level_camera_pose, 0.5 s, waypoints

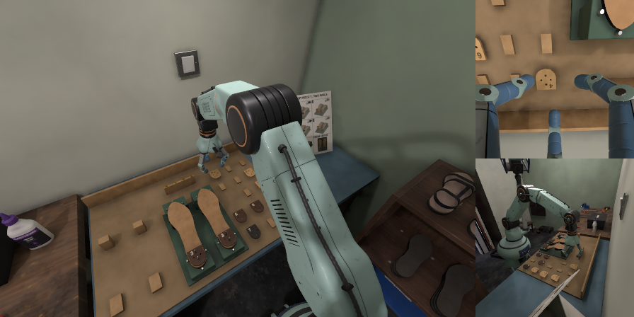R -106 564 575, 0 100 -1, -100 0 1, 61, tips 0 -39 146, 33 19 146, -33 19 146. Base. Camera 676, 0 68 73, 100 0 0
R473641394500600499400500501061t500500500i500500500m500500500 B500500500

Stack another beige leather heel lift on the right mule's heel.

R474654400500600500400500499061
